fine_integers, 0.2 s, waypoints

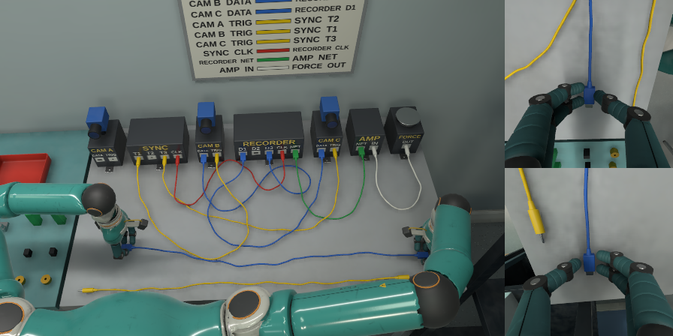R 323 -691 796, 0 0 -100, 100 -7 0, 21, tips 0 -20 145, 12 19 146, -12 18 146. L 367 94 840, 0 0 -100, -100 9 0, 12, tips 0 16 145, 12 -14 146, -12 -13 146. Base. Camera -166 -252 1913, 58 0 -81, -4 -100 -3
32349,-69098,79632,22947,21441,-13,2139,0,-1992,14495,1151,1884,14615,-1152,1829,14618,36711,9418,83973,-21132,23222,-38,1229,0,1554,14488,1152,-1426,14606,-1152,-1343,14640,0,0,0

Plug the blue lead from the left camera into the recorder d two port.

32356,-68898,79232,22951,21453,-4,1260,0,-1495,14543,1151,1389,14662,-1152,1336,14666,36789,9340,84025,-21119,23250,-21,62,0,584,14095,1152,-713,14361,-1151,-560,14368,15,51,5
